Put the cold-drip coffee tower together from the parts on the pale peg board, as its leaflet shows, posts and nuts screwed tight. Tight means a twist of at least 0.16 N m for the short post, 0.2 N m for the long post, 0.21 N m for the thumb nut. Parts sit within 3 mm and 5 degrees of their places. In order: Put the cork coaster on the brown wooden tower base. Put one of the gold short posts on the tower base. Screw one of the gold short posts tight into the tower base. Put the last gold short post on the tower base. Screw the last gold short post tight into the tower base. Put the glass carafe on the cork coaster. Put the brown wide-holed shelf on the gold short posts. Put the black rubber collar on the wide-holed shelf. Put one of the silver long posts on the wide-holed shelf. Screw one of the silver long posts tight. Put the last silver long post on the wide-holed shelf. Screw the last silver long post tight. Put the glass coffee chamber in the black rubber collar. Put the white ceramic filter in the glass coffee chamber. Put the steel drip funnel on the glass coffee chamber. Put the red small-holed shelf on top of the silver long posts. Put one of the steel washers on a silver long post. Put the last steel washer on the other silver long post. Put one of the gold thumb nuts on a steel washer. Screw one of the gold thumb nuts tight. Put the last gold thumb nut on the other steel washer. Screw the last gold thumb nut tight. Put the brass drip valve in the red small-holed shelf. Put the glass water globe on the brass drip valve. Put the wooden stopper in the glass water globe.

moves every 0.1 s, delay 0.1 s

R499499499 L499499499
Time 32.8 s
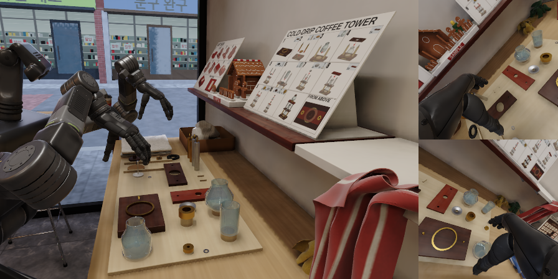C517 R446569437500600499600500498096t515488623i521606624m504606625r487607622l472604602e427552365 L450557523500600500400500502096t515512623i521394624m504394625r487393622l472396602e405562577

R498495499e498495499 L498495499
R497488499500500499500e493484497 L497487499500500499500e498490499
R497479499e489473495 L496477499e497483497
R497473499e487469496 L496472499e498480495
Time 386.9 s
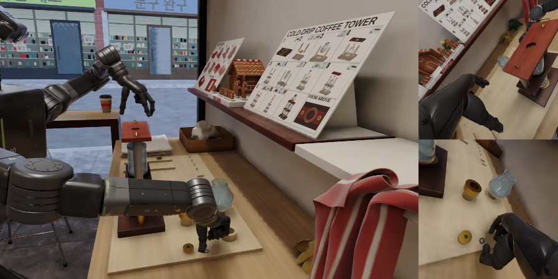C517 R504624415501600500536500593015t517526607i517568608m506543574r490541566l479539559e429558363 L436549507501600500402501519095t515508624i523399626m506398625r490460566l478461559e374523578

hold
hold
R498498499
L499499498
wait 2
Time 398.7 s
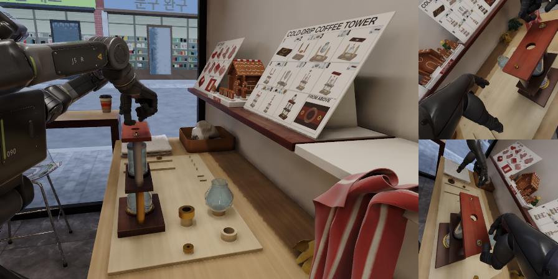C517 R455545440503600507536492593011t518528607i517566608m506543574r490541566l479539560e412510344 L436549507501600500402501519090t515509624i522400626m506408624r490460566l478461559e374523578

Lt500503499i494494498m501539454
Lm501518466
Lm501504485
Lm500501495
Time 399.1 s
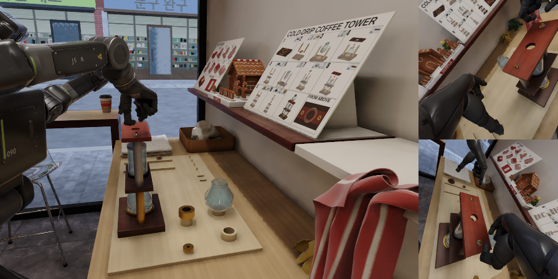C517 R455545440503600507536492593011t518528607i517566608m506543574r490541566l479539560e412510344 L436549507501600500402501519071t515512623i515396624m506456577r490460566l478461559e374523578

Lm500500498
hold
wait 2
L499508504500507500500t500491501i500504501
L500519509500514500500t500485501i500510501
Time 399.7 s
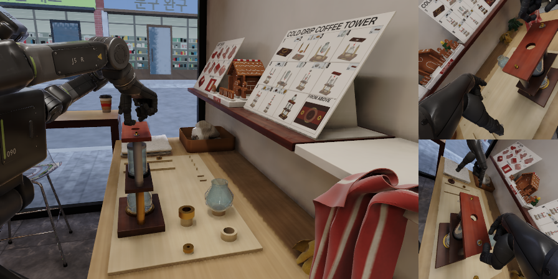C517 R455545440503600507536492593011t518528607i517566608m506543574r490541566l479539560e412510344 L436550507501600500402501520071t515512623i515396624m506456574r490460566l478461559e373525578

L501533516500523500500t500485499i500512500
L502542521500530500500t500489494
L502550524500534500500t500489487i500509490
L502552525500535500500t501490485i501512483
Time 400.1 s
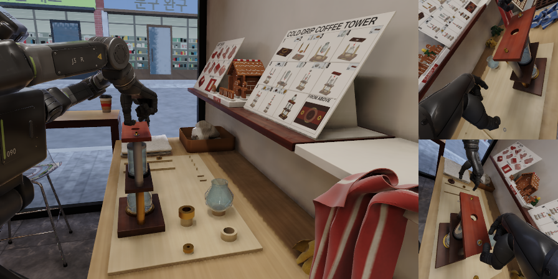C517 R455545440503600507536492593011t518528607i517566608m506543574r490541566l479539560e412510344 L437565515500600500416500554045t515493620i515410625m506456574r490460566l478461559e363540582

L503552526500536499500t501490488i501511484
L504552527500537499500t501488494i501509492
L503552527500536499500t501490498i501510498
L502553527501537499500t500496499i500501499
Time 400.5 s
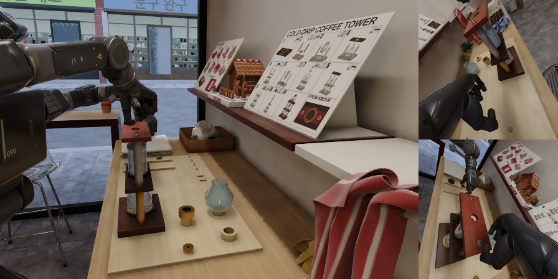C517 R454545440504600507536492593011t518528607i517566608m506543574r490541566l479539560e412510344 L438588526500600499454501589023t517479607i516426608m506456574r490460566l478461559e362544583

L501553527501537499500t501490497i501507497m500500498r500500498l501499498
L501551525500535499500t500501500i500503500m501500500r500500501l501500500
L500545520500529499500t500502501m500500501r500500501
L501539514501522499500t500501500i500503500m500500501r500500501
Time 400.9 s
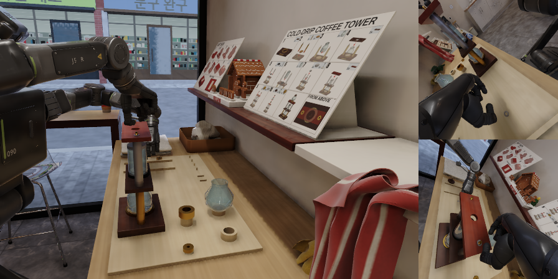C517 R455545440503600507536492593011t518528607i517566608m506543574r490541566l479539560e412510344 L439611538500600499504501600014t517473606i517432607m506456573r490460565l479461559e374542581

L501530506501512500500t501489496i502511495m500500497r500500497l500499498
L501522501t500499500i500502500m501500500r499500500l500500501
L500512499i499496502m500500501r500500501l500500501
L499504499
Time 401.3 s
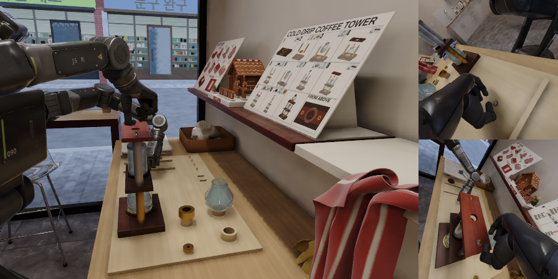C517 R455545440503600507536492593011t518528607i517566608m506543574r490541566l479539560e412510344 L439623540500600499519501598008t517470605i518437606m507457573r490460565l479461559e380544579

L499500499500500499500t500503501
hold
hold
L500506499
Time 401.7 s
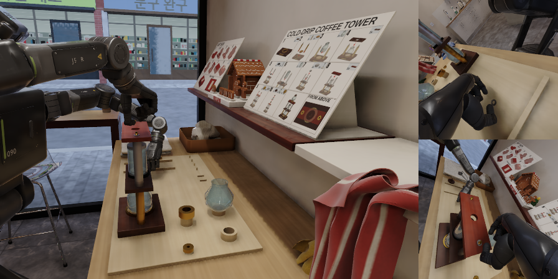C517 R455545440503600507536492593011t518528607i517566608m506543574r490541566l479539560e412510344 L439624540500600499519501598015t517474606i517432608m506457574r490460566l479461560e380544579

L501514499
L501516499
L500514499
L499508500
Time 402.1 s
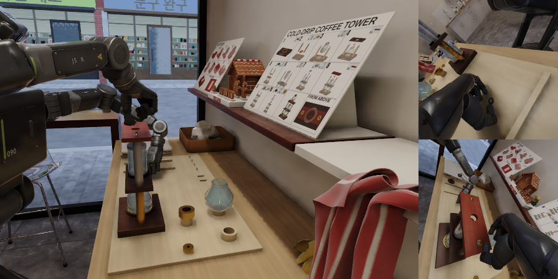C517 R455545440503600507536492593011t518528607i517566608m506543574r490541566l479539560e412510344 L440630540500600499519501598015t517474606i517432608m506457574r490460566l479461560e383545578

hold
Lt500495501i500504501
hold
hold
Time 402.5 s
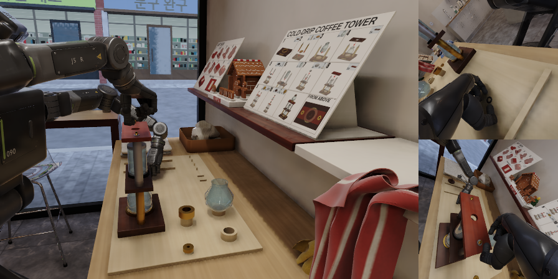C517 R454545440503600507536492593011t518528607i517566608m506543574r490541566l479539560e412510344 L440631540501600499519501598012t517473606i517434607m506457574r490460566l479461560e383546578

Li500504501
Li500504501
Lt500498500i500504501
Lt500497500i500504501
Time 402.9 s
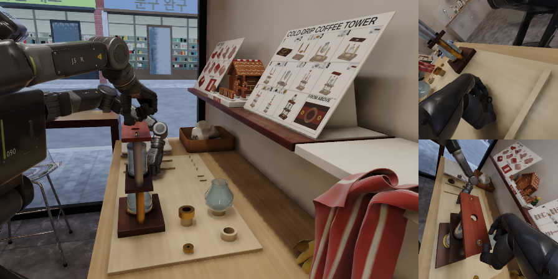C517 R454545440503600507536492593011t518528607i517566608m506543574r490541566l479539560e412510344 L440630540501600499519501598007t517469606i518438607m506457574r490460566l479461560e383546578

Lt500497500i500504501
Lt500497500i500504500
Lt500497500i500504500
Lt500501500i500500501
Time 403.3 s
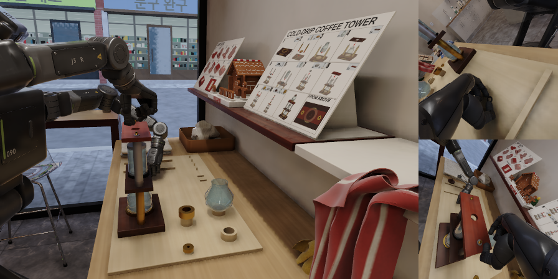C517 R454545440503600507536492593011t518528607i517566608m506543574r490541566l479539560e412510344 L440630540500600499519501598002t517466606i518441607m506457574r490460566l479461560e383546578

Lt500499499i500502499m500500499r500500499l500500499
Lt501498499i501503499m500500497r500500497l500500497
Lt501497499i501504499l501500497
L498501500m500500497r500500497
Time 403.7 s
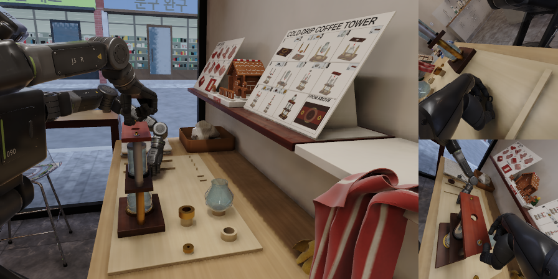C517 R455545440503600507536492593011t518528607i517566608m506543574r490541566l479539560e412510344 L440631540500600499519501598002t518466606i519441607m506457572r490460564l479461557e383546578

L498498501m500500497r500500497l501499498
L498495501m500500497l500500498
L499491500m500500497r500500497l500500498
L499487499t500496498i500504498m500500497r500500497l500500498
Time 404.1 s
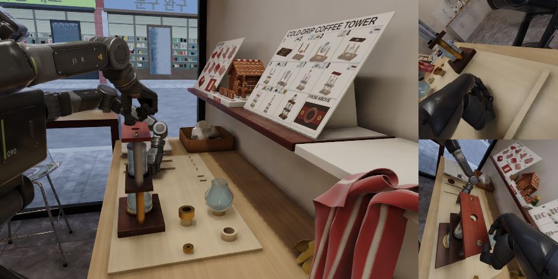C517 R455545440503600507536492593011t518528607i517566608m506543574r490541566l479539560e412510344 L440629540500600499519501598002t518466606i519442608m506456568r491460561l479461555e382545578

L499486499
L499489499m500499498r499499498l500499499
Lt500497499i500503499
Lt500498499m500500501r499499500
